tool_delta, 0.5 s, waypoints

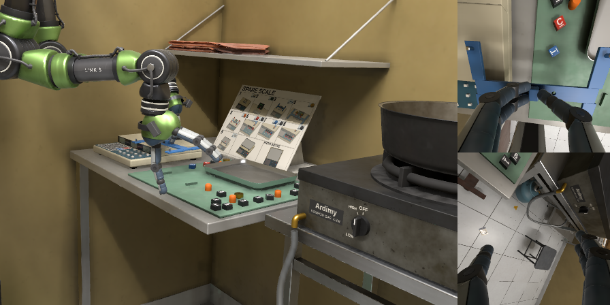R -75 275 1039, 57 81 -11, 80 -58 -16, 126, tips 0 -75 146, 12 74 147, -12 74 147. L -181 313 1598, -3 100 5, 63 5 -77, 10, tips 0 14 145, 12 -13 147, -12 -14 147. Base. Camera 423, 1 21 98, 100 -5 0

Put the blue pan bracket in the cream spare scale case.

R500500500500500500500t500500500i500500500m500500500 L571321480500500499490t500489496i500510496m500509497 B500500500
